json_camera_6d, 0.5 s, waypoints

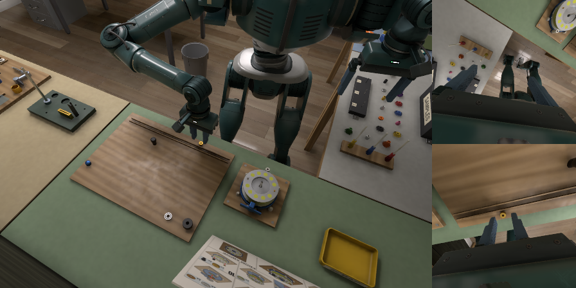R -54 -21 795, -2 58 82, -90 -37 24, 32. L 381 -130 601, -2 58 81, -98 -17 10, 110. Base. Camera 681, 2 -58 -81
{"right": {"position": [-0.054, -0.021, 0.795], "rotation": [-0.442, 0.726, -0.527, -0.897, -0.373, 0.239], "gripper": 0.032}, "left": {"position": [0.381, -0.130, 0.601], "rotation": [-0.193, 0.794, -0.576, -0.981, -0.169, 0.095], "gripper": 0.110}, "base": [0.000, 0.000, 0.000]}

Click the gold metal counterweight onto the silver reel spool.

{"right": {"position": [-0.052, -0.010, 0.811], "rotation": [-0.448, 0.722, -0.527, -0.894, -0.374, 0.247], "gripper": 0.025}, "left": {"position": [0.381, -0.130, 0.602], "rotation": [-0.193, 0.793, -0.577, -0.981, -0.169, 0.095], "gripper": 0.110}, "base": [-0.001, 0.000, 0.000]}
